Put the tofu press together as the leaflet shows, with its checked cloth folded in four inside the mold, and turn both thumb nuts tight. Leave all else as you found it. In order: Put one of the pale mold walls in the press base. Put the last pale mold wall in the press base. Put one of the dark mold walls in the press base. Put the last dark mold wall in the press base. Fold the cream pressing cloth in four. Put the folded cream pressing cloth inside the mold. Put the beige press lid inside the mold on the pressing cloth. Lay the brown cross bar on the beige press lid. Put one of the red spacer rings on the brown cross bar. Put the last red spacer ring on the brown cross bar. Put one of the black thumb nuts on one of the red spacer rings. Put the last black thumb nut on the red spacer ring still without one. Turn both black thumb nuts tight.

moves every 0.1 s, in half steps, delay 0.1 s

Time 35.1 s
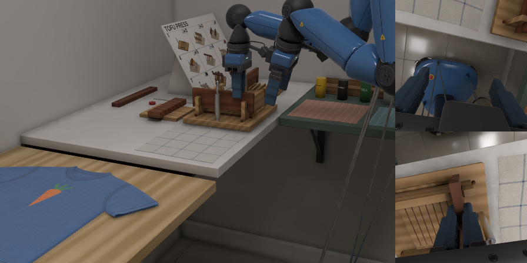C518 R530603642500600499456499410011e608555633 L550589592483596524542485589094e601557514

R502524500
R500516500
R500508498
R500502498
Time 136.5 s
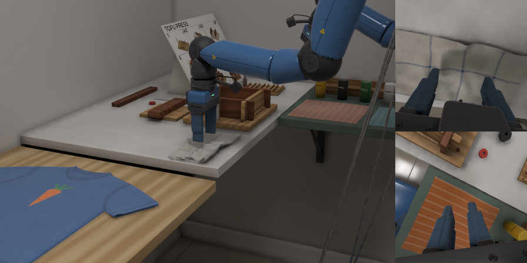C518 R584589676478596519482477595022e654557614 L504619596500600500545500589066e568556549

L502528498
L500516500
L500506500
L500502500
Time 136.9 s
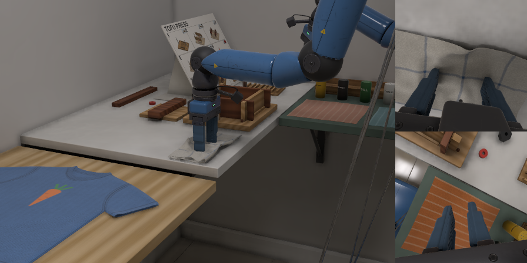C518 R584589676478596519482477595022e654557614 L504624595500600500544500590066e568557548

L500502500500500500497
hold
hold
hold
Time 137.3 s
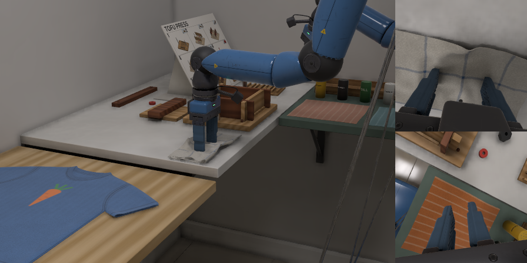C518 R585589676478596519482477595022e654557614 L504624595500600500544500590064e568557548

L500502500500500500497
hold
L500502498500500500497
hold
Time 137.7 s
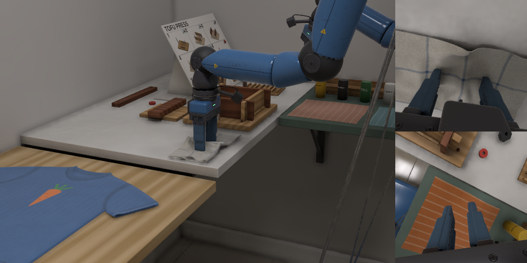C518 R585589676478596519482477595022e654557614 L504624596500600500544500590058e568557548

L500502500500500500497
hold
L500502500500500500497
hold
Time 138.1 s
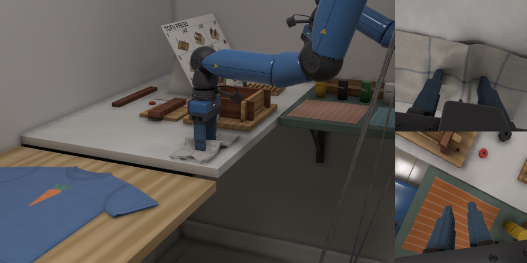C518 R585589676478596519482477595022e654557614 L504624596500600500544500590052e568557548

L500502498500500500497
hold
L500502500500500500497
hold
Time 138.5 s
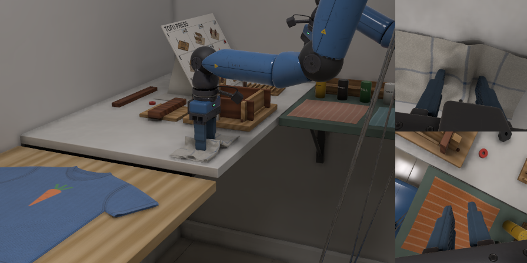C518 R585589676478596519482477596022e654557614 L504624595500600500544500590046e568557548

L502502500500500500497
hold
L500502498500500500497
hold
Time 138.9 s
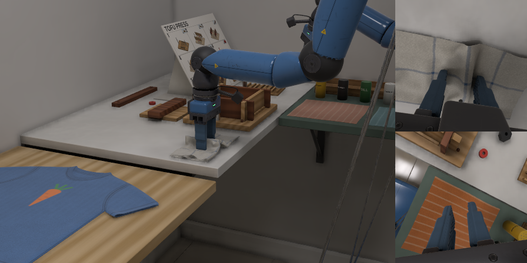C518 R585589676478596519482477595022e654557614 L504624596499600500544500590040e568557548

L500502500500500500497
hold
L500502498500500500497
hold
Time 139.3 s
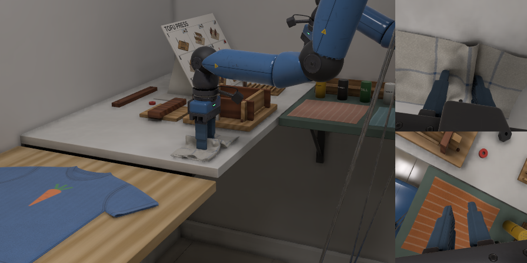C518 R585589676478596519482477595022e654557614 L504624595499600500544500590034e568557548

L502502500498500500497
hold
L500502500500500498497
hold
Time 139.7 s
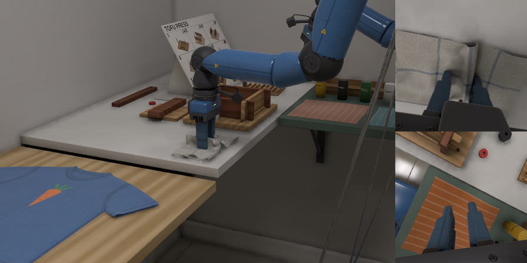C518 R585589676478596519482477595022e654557614 L504624596499600500544501590028e568557548

L500502498500500500497
hold
L500502500500500500497
hold
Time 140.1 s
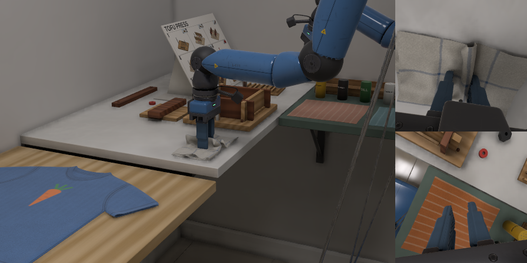C518 R585589676478596519482477595022e654557614 L504624596500600500544500590022e568557548

L500502498500500500497
hold
L500502500500500500497
hold
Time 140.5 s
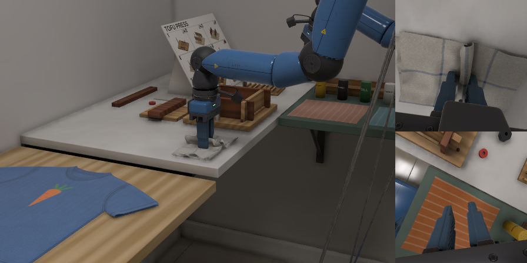C518 R585589676478596519482477595022e654557614 L504624595500600500544500590016e568557548

L502502500500500500497
hold
L500502498500500500497
hold
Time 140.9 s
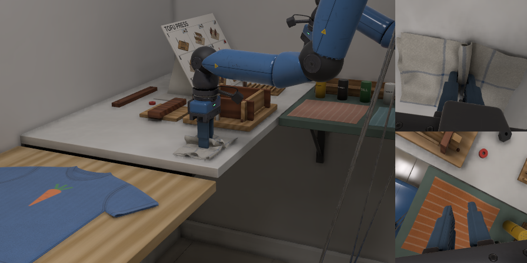C518 R585589676478596519482477595022e654557614 L504624596499600500544500590011e568557548

L500502500500500500497
hold
hold
hold
L502500500498500500495
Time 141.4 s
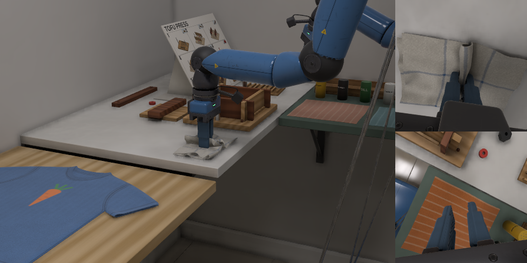C518 R585589676478596519482477595022e654557614 L504624595499600500544500590010e568557548

L502498500498500500495
hold
L500496500
L500482500
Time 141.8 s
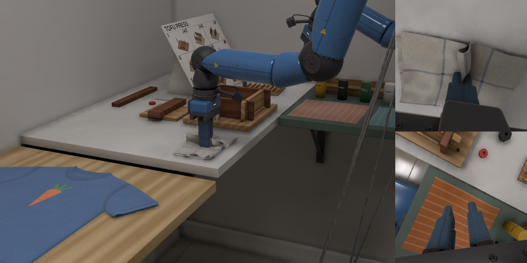C518 R584589676478596519482477596022e654557614 L504624596500600499544501590004e568557548

L500468500
L500464500
L500466500
L500480500
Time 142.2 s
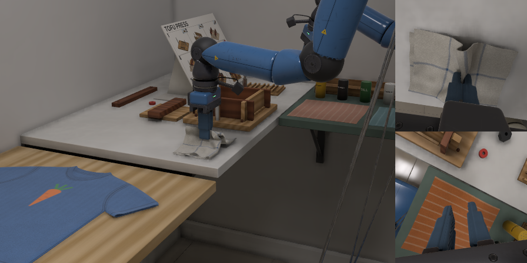C518 R584589676478596519482477595022e654557614 L504617596499600500544501590004e569557548

hold
hold
L500476500
L500452500
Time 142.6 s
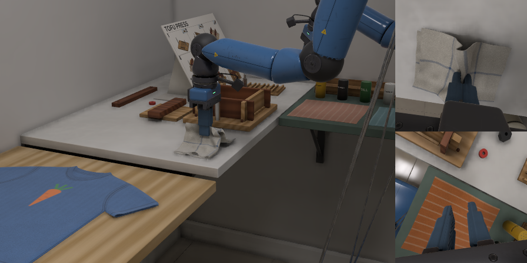C518 R584589676478596519482477595022e654557614 L504615596500600499544501590004e569557548

L502446500
L502450500
L500470500
L500490500
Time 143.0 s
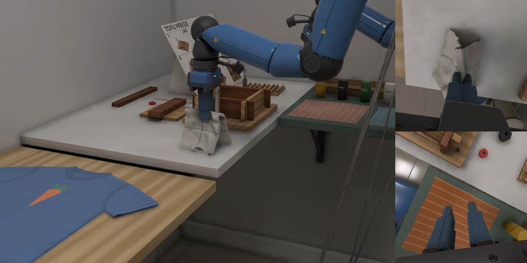C518 R585589676478596519482477595022e654557614 L504604596499600500544501590004e568557548

hold
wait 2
L500500500
hold
hold
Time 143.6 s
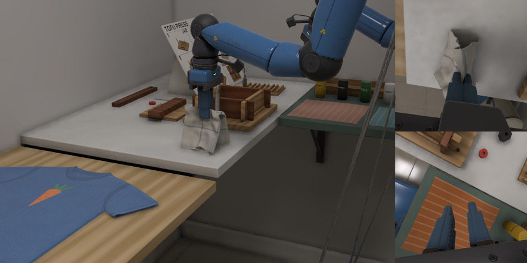C518 R585589676478596519482477595022e654557614 L504604596500600499544501590004e568557549

hold
L498474500
L498448502
L493440509500502500500
L489446521500506500500
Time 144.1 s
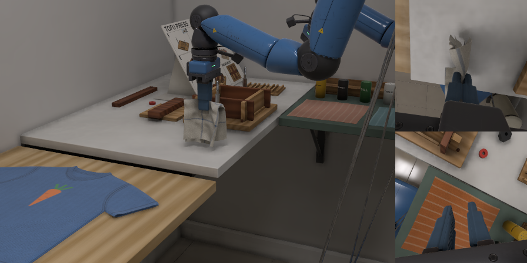C518 R584589676478596519482477595022e654557614 L504596596499600500544501590004e567556549

L476452551498520502500
L463458581493538503500
L466462604491558507500
L478466618491570509500
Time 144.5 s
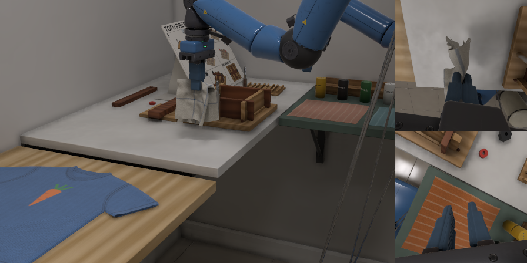C518 R585589676478596519482476595022e654557614 L498586610497600497562504578004e558551559

L494470620492576513500
L504474618494578515500
L513478617496580516500
L514482621498580514500
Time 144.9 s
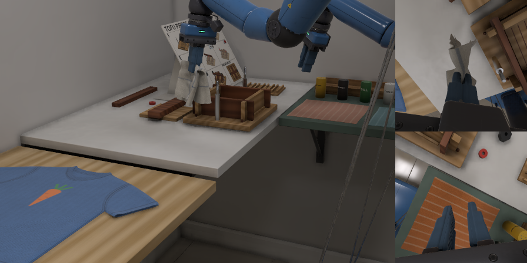C518 R584589676478596519482477595022e654557614 L497580636485599495594516530004e553542576

L511488627502578514500
L508494631504574515490
L501502624504562513500
L494508608505548509500
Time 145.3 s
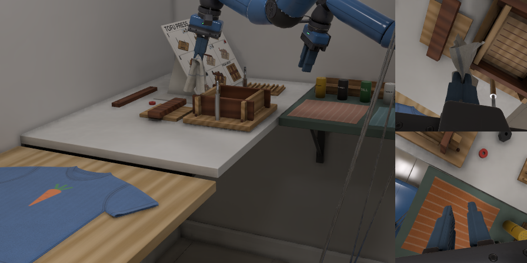C518 R584589676478596519482476595022e654557614 L500578665475597507593526474004e554532590

L491520571505528505500
L492528537504512503500
L496520514
L498506502
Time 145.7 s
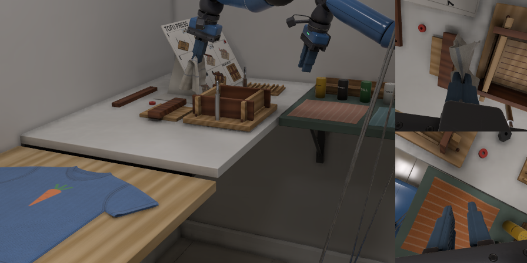C518 R584589676478596519482477596022e654557614 L498582679474596513586529458003e552520600

hold
hold
hold
L522514489495500491500
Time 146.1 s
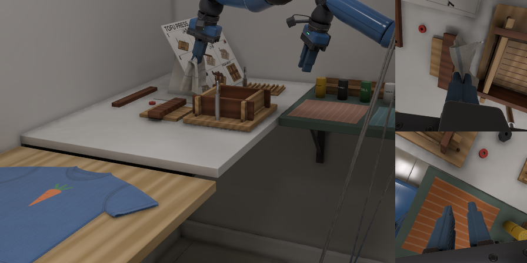C518 R585589676478596519482477595022e654557614 L498583679474596514586530458003e552519600

L546528477491500482500
L557534474489500478500
L558532474489500476500
L555536472491502480500
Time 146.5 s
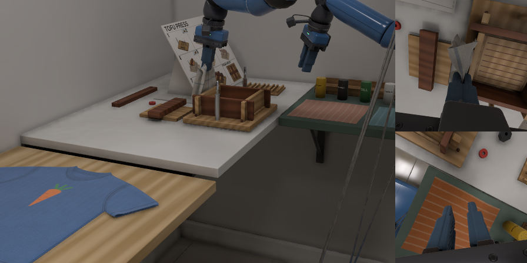C518 R584589676478596519482477596022e654557614 L508589674486599507589516457003e553521599

L551540473492502487500
L550538475494500489500
L550538475495500491500
L548540477497500493500
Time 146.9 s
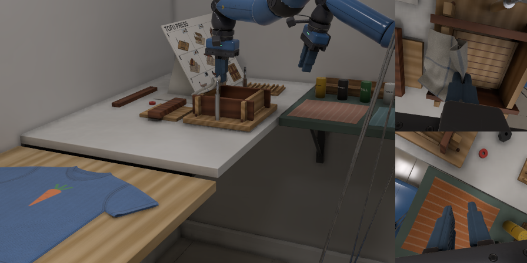C518 R584589676478596519482477596022e654557614 L519597668497600502590504456003e556526597

L546542477497500493500
L544546478
L539548480
L535544481
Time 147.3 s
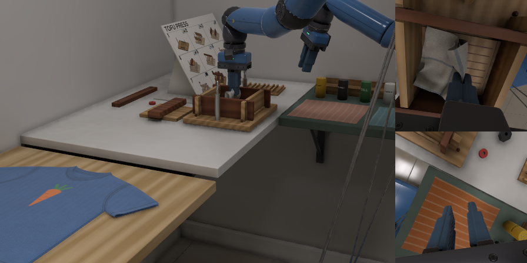C518 R584589676478596519482477596022e654557614 L529607663500600500590500456003e561533592

L529536484
L515520492
hold
L500498500
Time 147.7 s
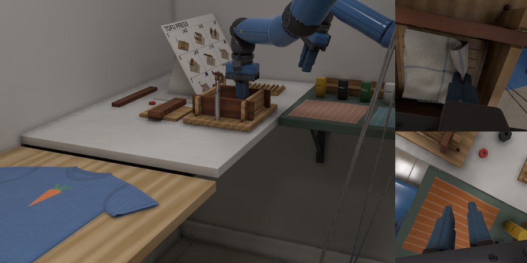C518 R585589676478596519482477595022e654557614 L534614661500600500590500456003e565538588

hold
hold
L500500500500500500517
hold
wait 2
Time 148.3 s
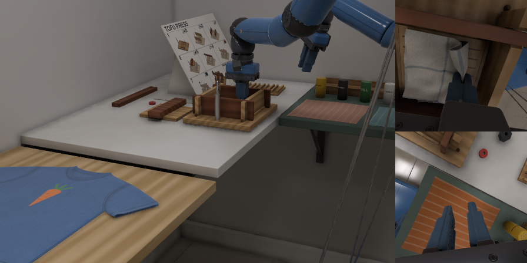C518 R585589676478596519482477595022e654557614 L534614661500600500590500456003e564538588

hold
hold
L500492498
L500472498
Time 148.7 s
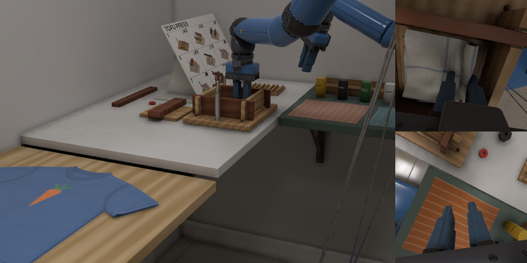C518 R584589676478596519482477596022e654557614 L534613661500600500590500456020e564538588

L498454498
L496446497
L489444494
L473446490
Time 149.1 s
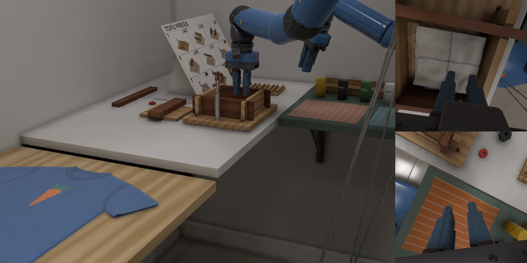C518 R585589676478596519482477596022e654557614 L533603660500600501590500456020e565539587

L463450488
L463460488
L471472490
L487486494
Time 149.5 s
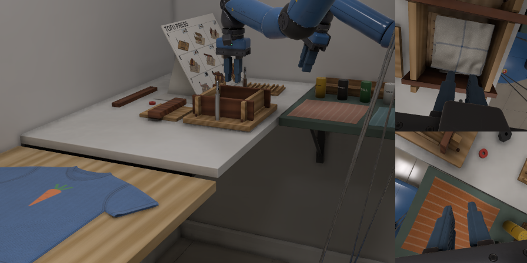C518 R584589676478596519482477595022e654557614 L526593658500600501590500456020e562539586

hold
hold
hold
hold
L487482480500496500500
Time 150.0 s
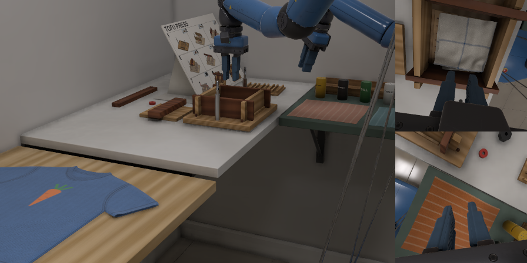C518 R585589676478596519482477596022e654557614 L525592657500600500590500456020e561539586

L472466455500492500500
L459468425500486500500
L451478399500478500500
L446486387500472500500
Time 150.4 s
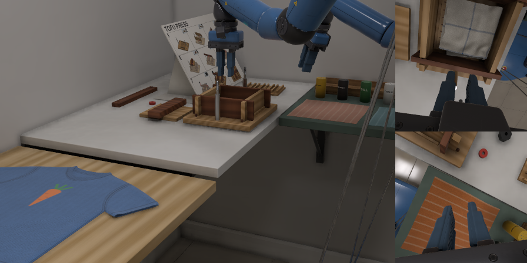C518 R585589676478596519482477596022e654557614 L519587648500600501592500461020e560542580

L445494382498468500500
L449504385498470500500
L455510394498476500500
L466518416498484500500
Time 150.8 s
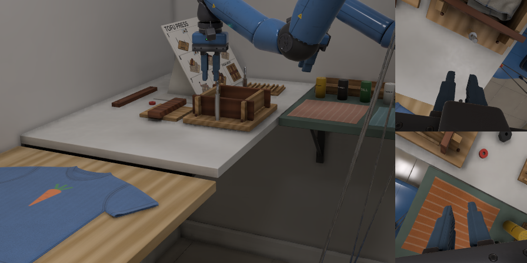C518 R584589676478596519482477595022e654557614 L507585623500600501598500483020e559549565

L478522444498490500500
L490516472
hold
hold
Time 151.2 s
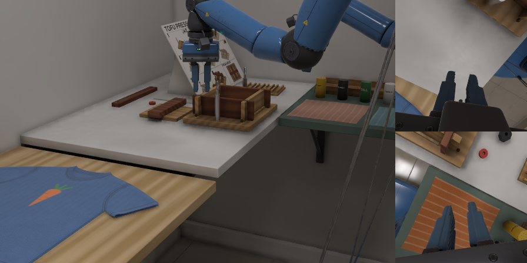C518 R584589676478596519482477595022e654557614 L502589610500600500600500491020e559552559

hold
L500500500
hold
B503501494
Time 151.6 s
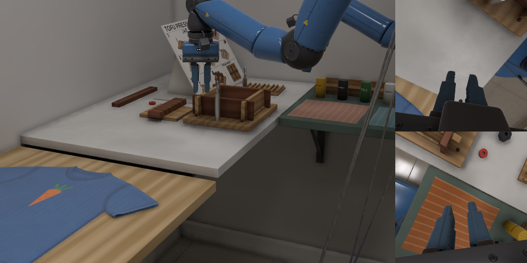C518 R585589676478596519482477596022e654557614 L502589610500600500600500491020e559552559

B508503484
B514506473
B519507462
B524508452
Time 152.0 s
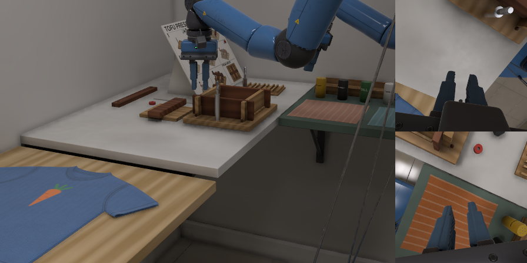C518 R587589679479596521488476596022e653557613 L500589618500600500599500485020e555552562

B528509444
B531511436
B534511430
B536512426
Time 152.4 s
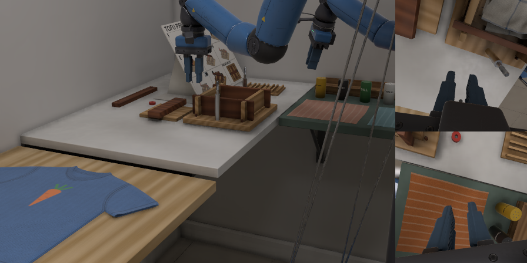C518 R593589688483596524506476597022e647557611 L497589643500600500594500467020e542552577

B538512424
B538512424
B537512425
B535511428
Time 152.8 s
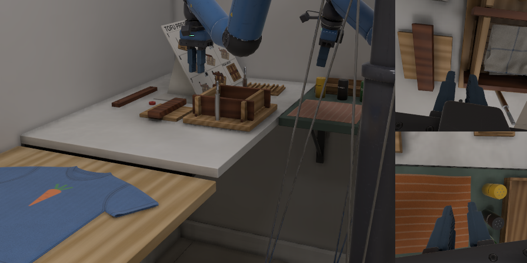C518 R603589697489596527528476593022e638557609 L499589676500600500584500446020e529552601

B533510433
B530510440
B525509448
B521507457
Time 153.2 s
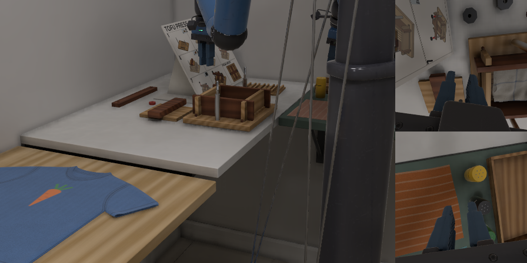C518 R614589703495596529546477586022e630557610 L508589703500600499572500430020e521552625

B516506467
B510505478
B505502489
hold
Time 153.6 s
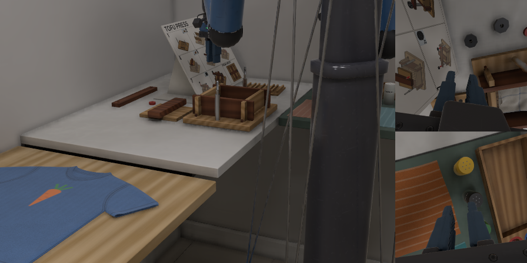C518 R619589704498596529553477581022e626557611 L514589714500600499565500424020e520552637

hold
hold
hold
hold
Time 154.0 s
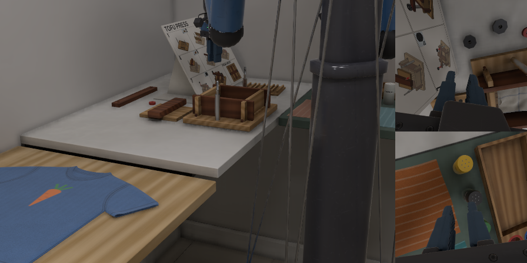C518 R620589704498596529554477581022e626557611 L514589714500600500565500424020e520552637

L480506475500496500540
L458510445500490500540
L435516423500482500540
L416522412500474500540
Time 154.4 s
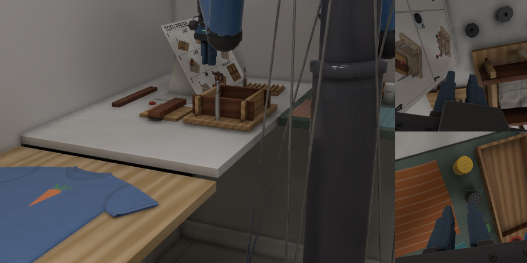C518 R620589704498596529554477581022e626557611 L508591707500600500569500428020e519554632

L406532413500470500540
L403540421500468500540
L408552427500470500500
L415562434500474502500
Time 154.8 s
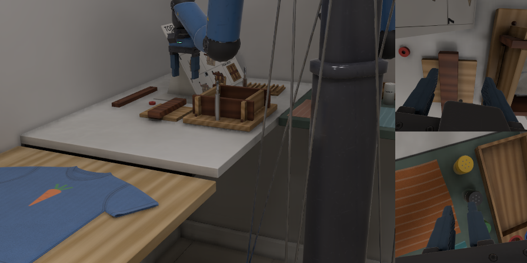C518 R619589704498596529554477581022e626557611 L487599688501600500584499446076e516558617

L440562455498484502500
L468554473498492502500
L485530490
L496508497
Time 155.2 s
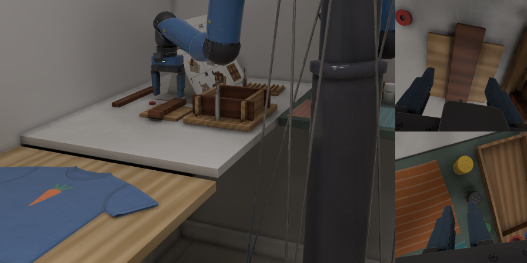C518 R620589704498596529554477581022e626557611 L475611679501600499589499455080e516559611

L500500500
hold
hold
L500500500
L500510498
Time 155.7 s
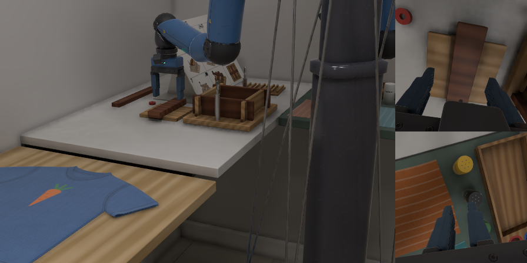C518 R620589704498596529554477581022e626557611 L475611679500600499589500455080e516559611

L503528496502498500500
L505538497
L503538496
L500528498
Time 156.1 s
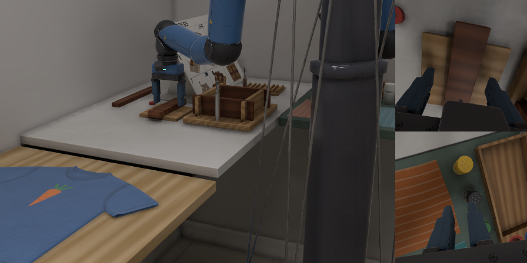C518 R620589704498596529554477581022e626557611 L476618678500600500590500456080e517559610

L500514498
L500502500
hold
L500498500500500500460
L500500500500500500460
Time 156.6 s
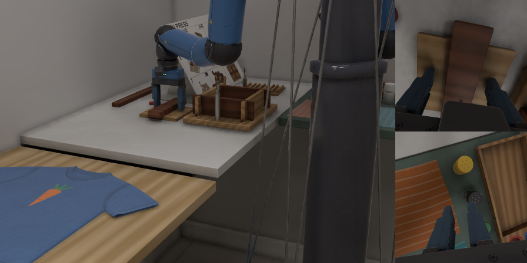C518 R620589704498596529554477581022e626557611 L476620678500600500590500456080e517559609

L500500500500500500460
hold
hold
L500498500500500500460
L500498500500500500460
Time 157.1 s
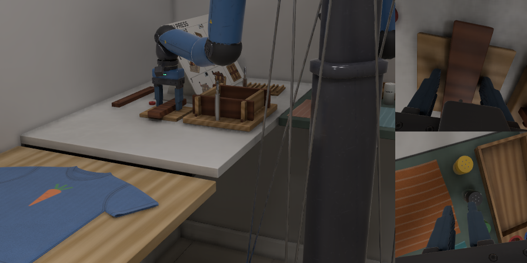C518 R620589704498596529554477581022e626557611 L476621678500600500590500456055e517559609

L500500500500500500460
L500500500500500500490
L500500500500500500490
L500500500500500500490
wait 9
L502472502504500501500
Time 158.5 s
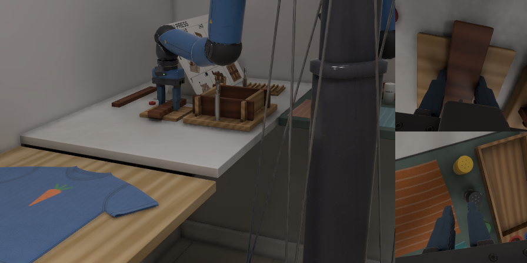C518 R620589704498596529554477581022e626557611 L476620678500600500590500456044e517559610

L505442505508498503500
L514412514511492506500
L527394520515480506500
L548396530516458502500
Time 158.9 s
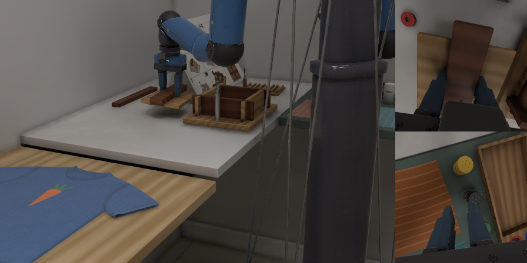C518 R619589704498596529554477581022e626557611 L478606680497600507592506461044e518560607

L568410535515436496500
L579434528514426490500
L584458517510422485500
L589478499505420483500
